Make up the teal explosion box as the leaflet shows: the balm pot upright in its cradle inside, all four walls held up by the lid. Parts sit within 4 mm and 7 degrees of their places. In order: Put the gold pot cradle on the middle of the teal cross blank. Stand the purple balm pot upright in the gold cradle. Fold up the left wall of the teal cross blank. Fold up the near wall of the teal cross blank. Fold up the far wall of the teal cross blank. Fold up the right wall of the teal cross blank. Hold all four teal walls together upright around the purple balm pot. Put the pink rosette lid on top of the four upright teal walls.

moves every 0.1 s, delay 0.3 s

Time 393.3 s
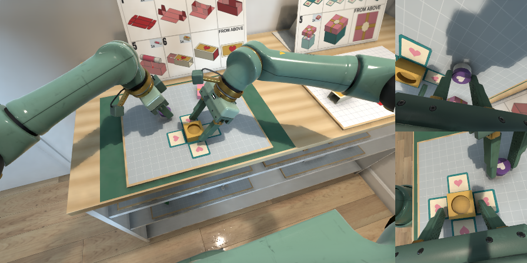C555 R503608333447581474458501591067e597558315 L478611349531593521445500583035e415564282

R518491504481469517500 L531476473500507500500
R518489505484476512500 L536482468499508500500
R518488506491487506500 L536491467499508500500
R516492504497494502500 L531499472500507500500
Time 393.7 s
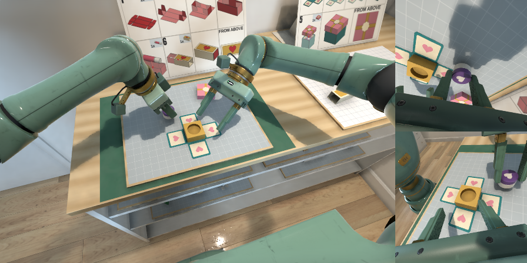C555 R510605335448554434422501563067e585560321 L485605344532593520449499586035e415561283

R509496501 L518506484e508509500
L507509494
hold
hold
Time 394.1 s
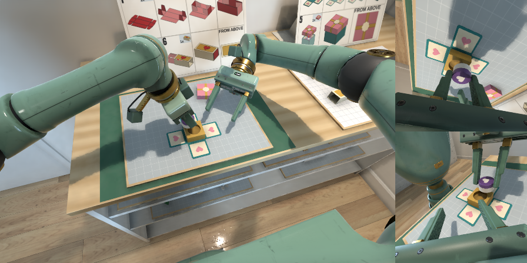C555 R517601337456541420413500548067e580558323 L497601332534593517457499591035e418560284

hold
hold
hold
hold
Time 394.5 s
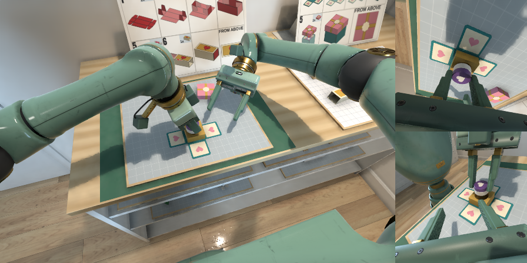C555 R517601337457541420412500548067e580558323 L499604331534593516458500591035e420563284

R500500499
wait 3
L501499501
L502499503
L503500504
L503502503
L502503501
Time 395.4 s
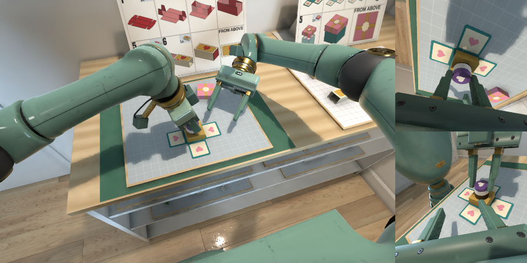C555 R517601337457541420412500548067e580558323 L499604331534593516458499591035e420563284

L500504500
L500505500
L500505499
L501505499
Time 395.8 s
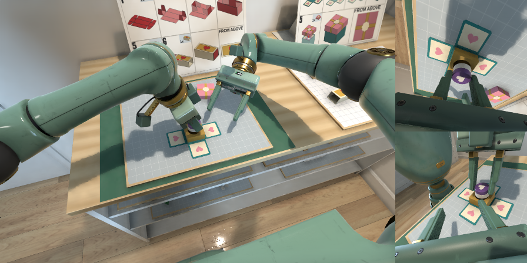C555 R517601337457541420412500548067e580558323 L500605332534593516458500591035e421563284

L500499499
hold
hold
hold
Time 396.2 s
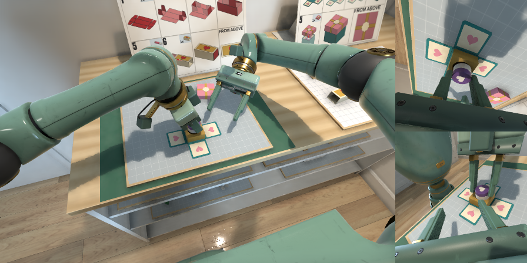C555 R517601337457541420412500548067e580558323 L500606333534593517458499591035e421564284

hold
hold
L501493499
L501488499
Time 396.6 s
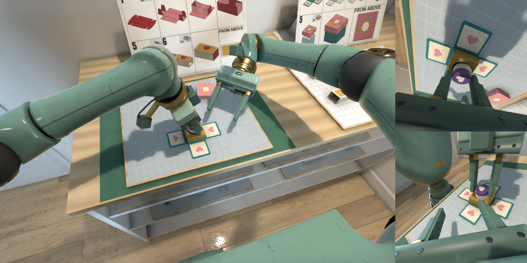C555 R517601337457541420412500548067e580558323 L500606333534593516458499591035e421564284

L500494499
L500504499
hold
L500502500
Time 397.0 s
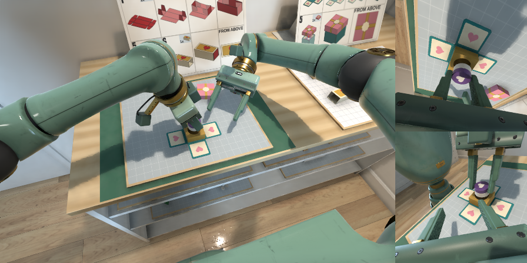C555 R517601337457541420412500548067e580558323 L500603332534593516458499591035e421562285

hold
L500500499
hold
L499501498
L499502498
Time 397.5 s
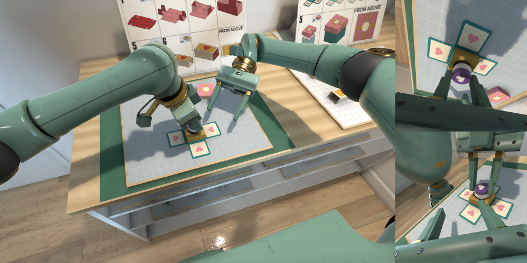C555 R517601337457541420412500548067e580558323 L500605332534593516458499591035e421563284

L500504498
L501505499
L501505499
L500505499
L500505499
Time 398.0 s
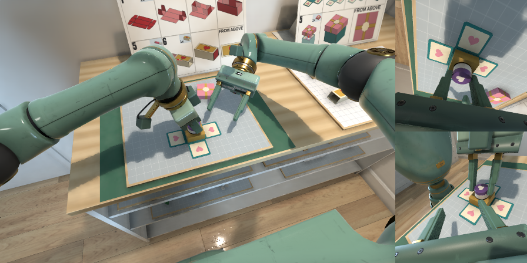C555 R517601337457541420412500548067e580558323 L500606332534593516458499591035e421564284

L500504499
hold
hold
L500500500
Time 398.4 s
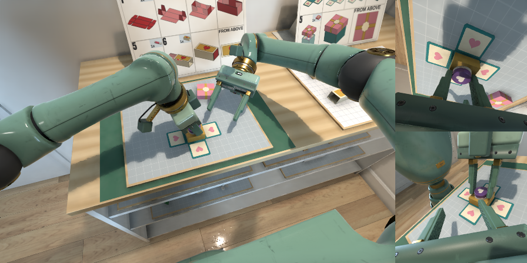C555 R517601337457541420412500548067e580558323 L500608332534593516458500591035e421565284

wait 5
L500500500500500500517
hold
hold
hold
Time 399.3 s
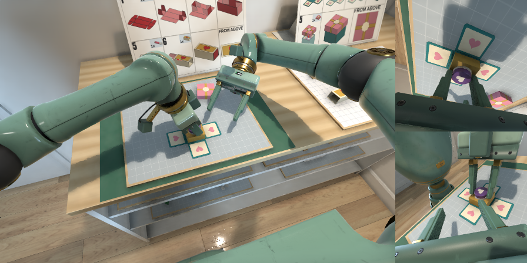C555 R517601337457541420412500548067e580558323 L500608332534593516458500591035e421565284

R494499498 L494497497499501502500
R482498495 L483494494497503506500
R471499490 L472498491494506514500
R463501486 L464506488491509524500
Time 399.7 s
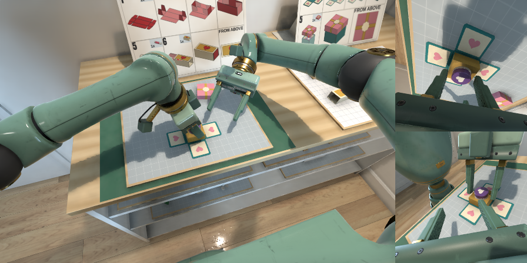C555 R517601337457541420412500548067e580558323 L500608332534593516458500591052e421565284

R465504487500500500460 L466512488491509525514
R475506490500500500460 L475515491494506516500
R486508493500501500460 L485515494497502508500
R495508496500501500474 L493513497
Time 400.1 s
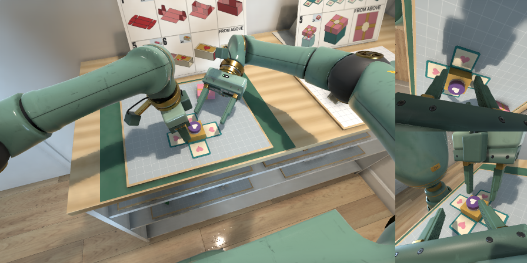C555 R504601333457541420412500547065e573561324 L488609328511599504468499595052e421556287

R499506499 L499508499
R501505500501500500500
hold
hold
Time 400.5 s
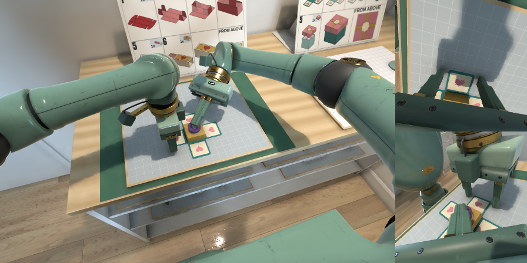C555 R499604331457540420412501548000e571563324 L482615326500600500471500596066e422557286

L500502500500500500492
hold
L500502500500500500492
hold
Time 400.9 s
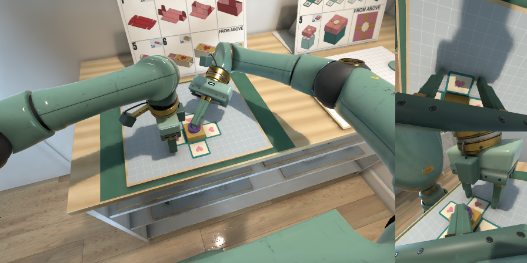C555 R499604331456540420412500548000e571563324 L482615326500600500471500596058e422557287

L500502500500500500494
hold
R501504500 L500500500
R501503500 L500495500500501500500
L501490501
R501502500 L502487501
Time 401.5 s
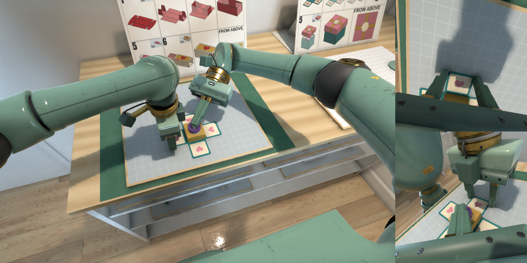C555 R499604331456540420412500548000e571563324 L482615326500600500471500596052e421557287

L504486502
L506487502
L508488503
L510489503
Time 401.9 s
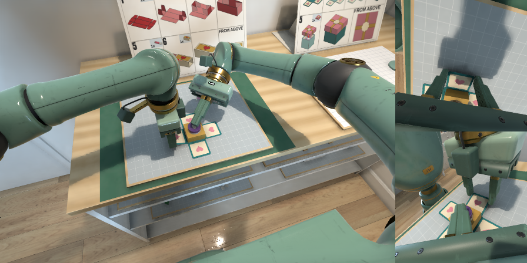C555 R499604331456541420412500548000e571563324 L483611326500600500472500596051e421555287

L511491503
L512493504
L513495504
L512497504
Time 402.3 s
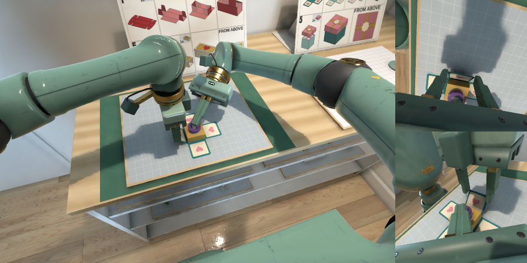C555 R499604331456541420412500548000e571563324 L487606328500600500472500596051e426551289

L511499503
R500502500 L510501503
L506502502
L503502500
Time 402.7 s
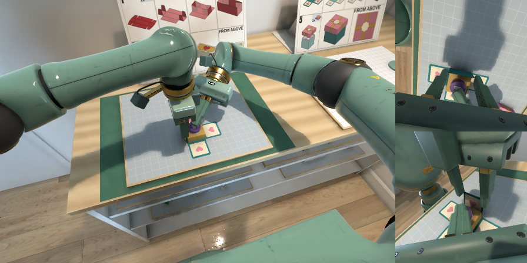C555 R499604331456541420412500548000e571563324 L492604329500600500472500596052e431549290

hold
hold
L500500500
hold
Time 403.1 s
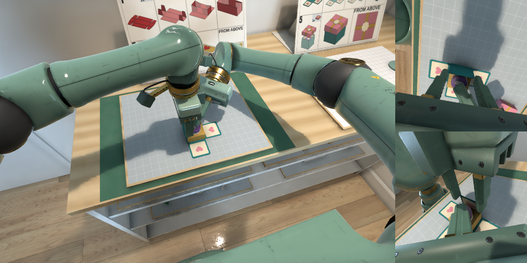C555 R499604331456541420412500548000e571563324 L494604330500600500472500596051e433549291

hold
hold
L500500500500500500515
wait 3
L499499499
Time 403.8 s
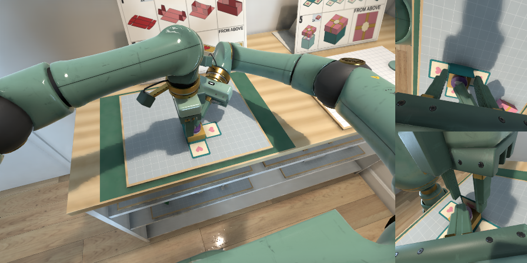C555 R499604331456541420412500548000e571563324 L494604330500600500472500596065e433549291

L492497496500506500500
L484495493500513500500
L480492488500522500500
L479490483500530500500
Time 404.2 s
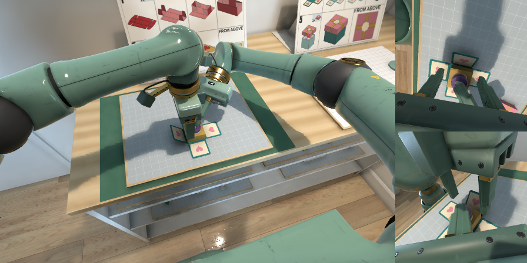C555 R499604331456541420412500548000e571563324 L493604329500600500473500596066e431549290

L490492478500534500500
L504497475499536500500
L516502477499536501500
L523505481500535501500e515515501
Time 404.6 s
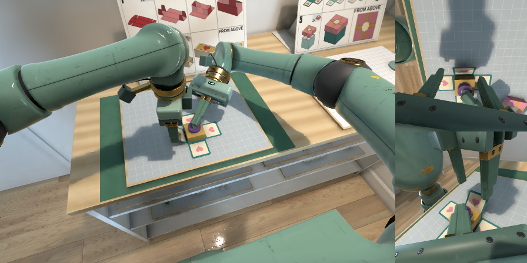C555 R499604331456541420412500548000e571563324 L485600324501600501509499600066e421550288

L526509484500535500500
L526512489500535500500
L525516495500535500500
L523520499500534500500
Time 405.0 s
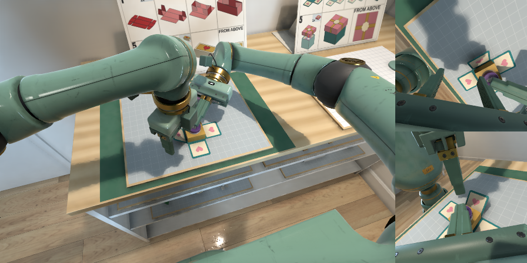C555 R499604331456541420412500548000e571563324 L492602314500600500559500580066e426556288

L516520503500528500500
L508518506500520500500e513522493
L503515506500511500500
L501513503
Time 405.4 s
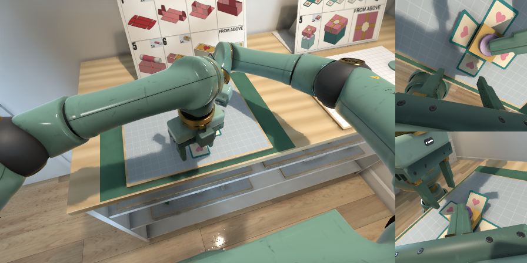C555 R499604331456541420412500548000e571563324 L503609312500600500591500541066e436565287

L500507500
hold
hold
L499502500500499500494
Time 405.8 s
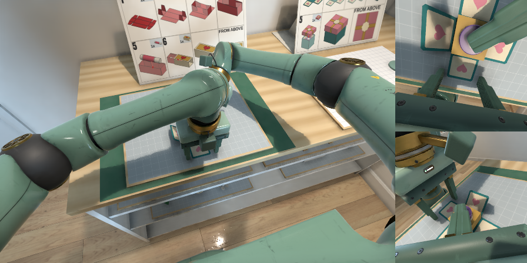C555 R499604331456541420412500548000e571563324 L504615314500600499596500527066e439570285

L497502500
L497502500500500500492
hold
L499502501500500500494
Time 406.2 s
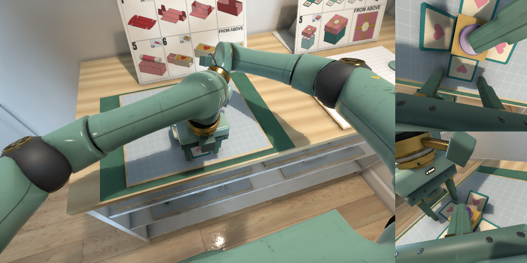C555 R499604331456541420412500548000e571563324 L504615314500600500596500528060e438570285

hold
L499502501500499500500
hold
L499500501500499500494
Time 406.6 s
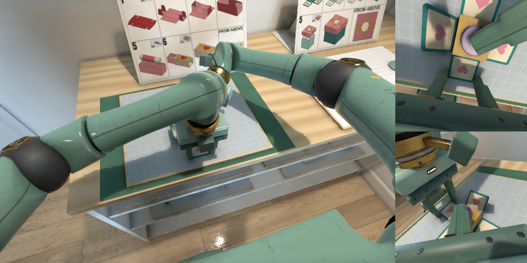C555 R499604331456541420412500548000e571563324 L503615314500600500596500528052e438570285

L499495500
L499490501
L498487502
L498487505
L499487507
L498488509
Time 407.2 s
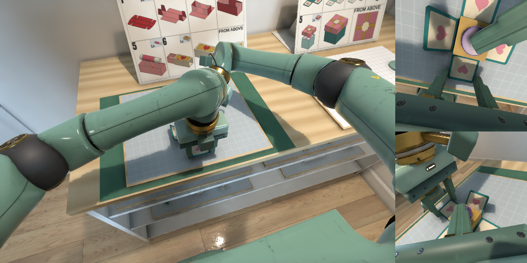C555 R499604331456541420412500548000e571563324 L503613314500600499596500528052e437568286

L497489510
L496491511
L496493511
L496494512
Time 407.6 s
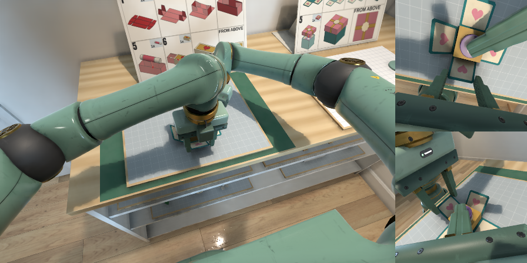C555 R499604331456541420412500548000e571563324 L503608317500600499596500529052e438564287

L496496512
L496498511
L496500509
L497500506
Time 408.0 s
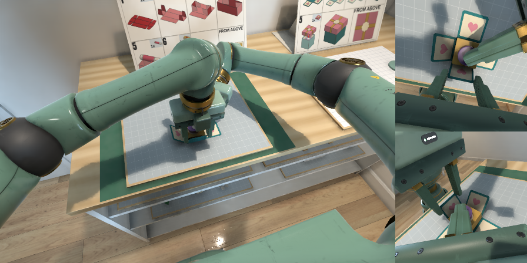C555 R499604331456541420412500548000e571563324 L501605323500600499596500528052e438562288

L498500503
hold
hold
L499500500500500500515
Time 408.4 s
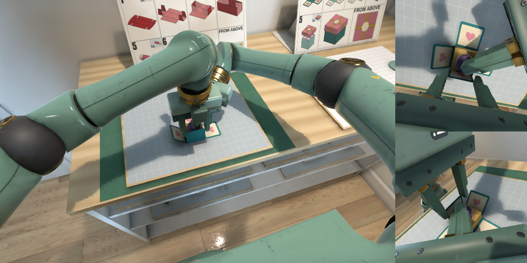C555 R499604331456541420412500548000e571563324 L500604326501600499596500528052e439561288

hold
hold
hold
L501500499502501501500
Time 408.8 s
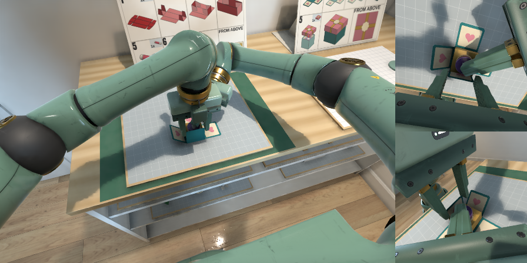C555 R499604331456541420412500548000e571563324 L499604326501600500596500528066e439561288

L502498497508505502500
R501502501501499499500 L502496495514510503500e493508497
R500500506507495497500 L500494498521515504500
R499498511514490494500 L499493502527519504460
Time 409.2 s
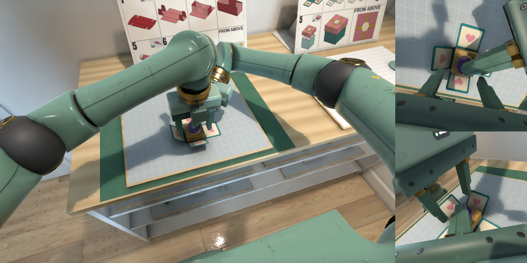C555 R499604331456541420412500548000e571563324 L500605326500600501596500528066e439561288

R497500515521486491500 L498494505529520502460
R495502516526482490540 L498495507529520500460
R495505517529480492540 L498497508529520497469
R495508516530480494540 L498498508528519495500
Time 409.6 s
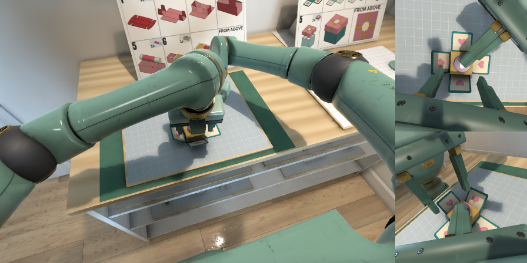C555 R498604333464550421409500541000e567559325 L500602325499595531600499507062e434566286

R495510515531480496536 L499500509529520493500
R494510515531481498500 L500501508528520491500
R494511514530481501500 L500503506524518491500
R495512512529481503500 L501505504519515491500
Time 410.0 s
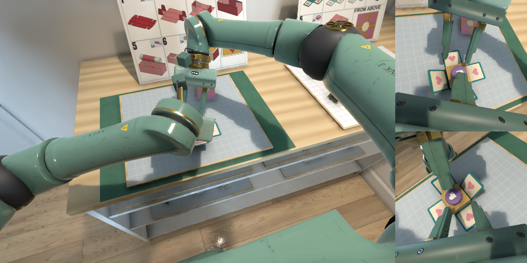C555 R496607341495585447400500510054e557546328 L499601329519570569596499474000e417578276

R497512509524484504500 L501507502510508494500
R498511506517488504500 L500507501503503498500
R499511503509494503500 L500505501
R499510501504498501500
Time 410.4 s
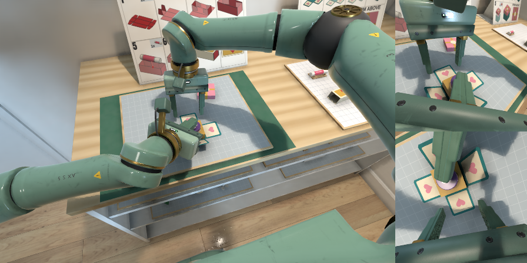C555 R494612347502599488402500481066e560543329 L499602332544542579588500452000e406580267

R500506499
hold
hold
hold
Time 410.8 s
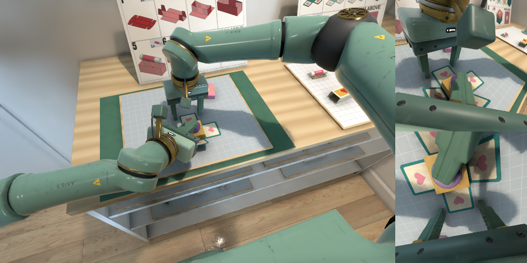C555 R493615349500600501404500473066e561544329 L499604332545541579587500450000e405581267

R502504499499501500495
R502503498499501500492
R502503498499500500492
R501503498499500500492
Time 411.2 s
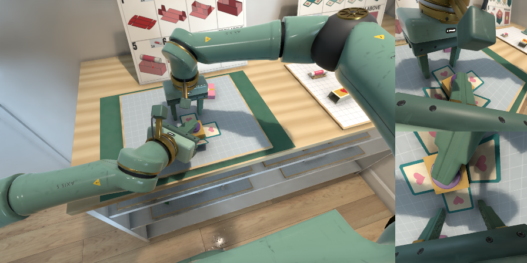C555 R493615348500600501404500473063e562544329 L499604332545541579587500450000e405581267

R501503498499500500492
hold
hold
R500502499500500500494
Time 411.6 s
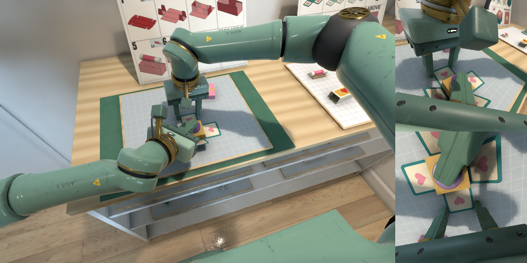C555 R494615348500600501404500473052e562544329 L499604332545541579587500450000e405581267

R500499499
R500494498
R501490497
R502487496
R502486494
R503487492
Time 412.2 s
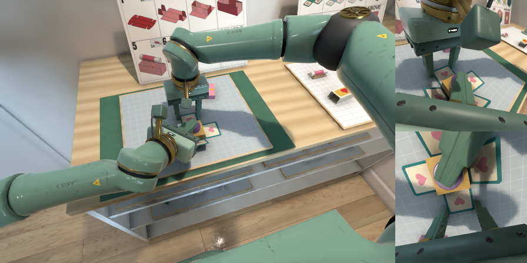C555 R494613348500600501404500473052e563543328 L499604332545541579587500450000e405581267

R503488491
R503490490
R503491488
R503493487
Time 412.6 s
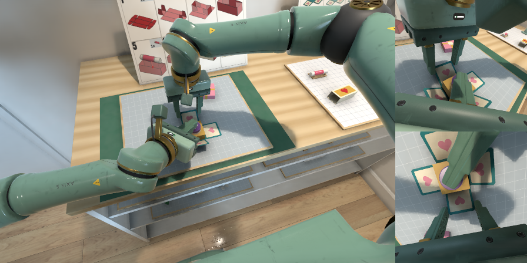C555 R495608345500600501404500473052e565540328 L499604332545541579587500450000e405581267

R503495487
R503497488
R503499489
R503500491
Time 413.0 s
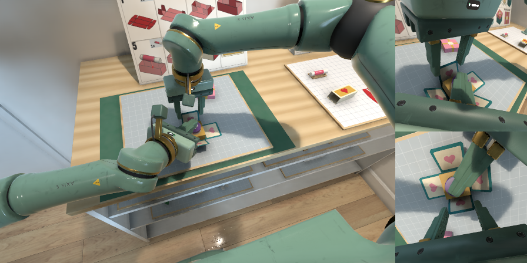C555 R496605340500600501404500473052e567538328 L499604332545541579587500450000e405581267

hold
hold
hold
R500501499500500500515
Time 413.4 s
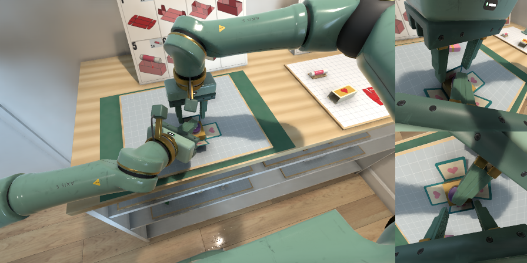C555 R497604336500600501404500473052e569538328 L499604332545541579587500450000e405581267

hold
hold
R500499500
R502494502500504500500
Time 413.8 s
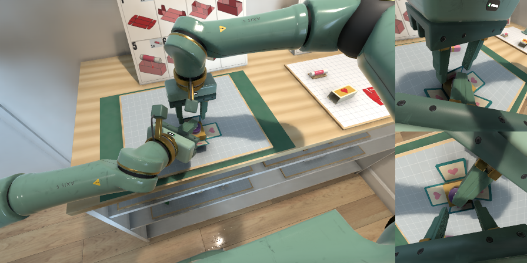C555 R497605336500600501404500473067e568538328 L499604332545541579587500450000e405581267

R504485506500511500500
R510480508500520500500e510496498
R518480508500529500500
R526485506500534500500
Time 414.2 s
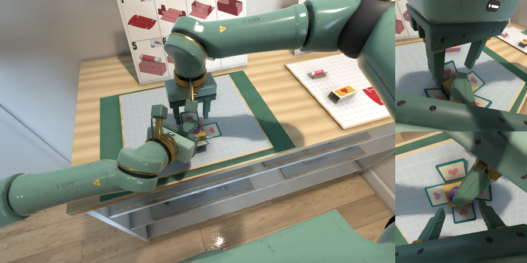C555 R497604336500600501403500475067e569538328 L499604332545541579587500450000e405581267

R530491503500536500500
R530498500500535500500
R530504497499535500500
R525512494499535500500
